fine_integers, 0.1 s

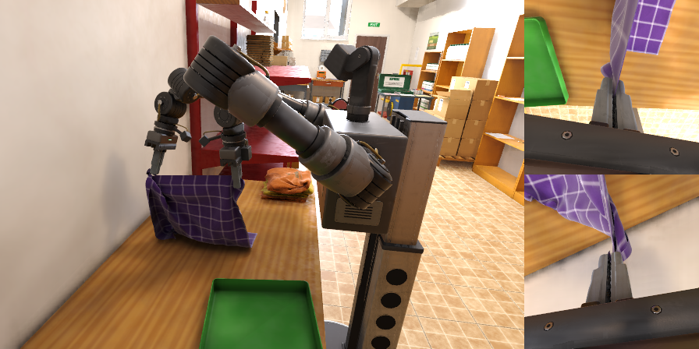R 655 47 1058, 21 24 -95, 9 96 26, 2. L 381 95 1058, -9 -4 -100, -15 -99 6, 2. Base. Camera 224 930 1414, 10 -93 -36, -99 -12 4
65476,4657,105827,1779,29127,3773,216,38057,9534,105827,30800,-2429,-1283,185,0,0,0

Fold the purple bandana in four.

65703,6722,104292,1536,28935,4302,0,38390,11710,104213,31070,-2436,-1188,279,2,0,-5
